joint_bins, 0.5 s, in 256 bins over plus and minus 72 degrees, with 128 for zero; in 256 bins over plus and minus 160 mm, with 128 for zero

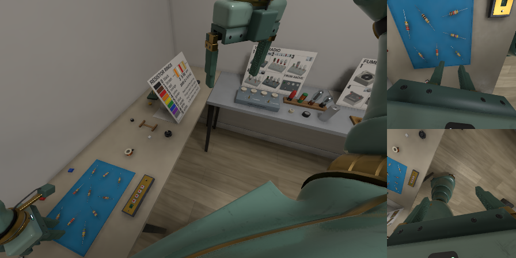R joints 130 54 -88 118 -107 135 -161, 341 -230 462, 0 0 -100, 0 -100 0, 110. L joints 93 79 -118 129 92 -79 17, 312 344 110, 0 0 -100, -87 -49 0, 34. Torso joints 377. Base. Camera 123 -32 609, 58 -26 -77, -41 -91 0

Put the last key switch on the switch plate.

128 128 128 128 128 128 128 255 124 144 131 111 133 136 129 79 128 128 128 128
